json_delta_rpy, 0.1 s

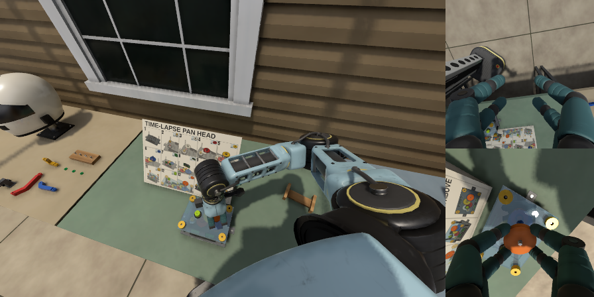R 302 -114 132, -1 0 -100, -96 26 1, 25, tips 20 -20 130, 19 21 130, -19 21 130, -19 -20 130. L 236 472 371, 0 0 -100, 82 57 0, 40, tips 19 28 131, 19 -28 131, -19 -28 131, -19 27 131. Base. Head -30 48. Camera 120 -38 676, 58 -34 -74, -50 -87 0

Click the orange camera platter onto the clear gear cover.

{"right": {"position": {"x": -0.6, "y": 0.3, "z": -4.7}, "grip": 0.08}}
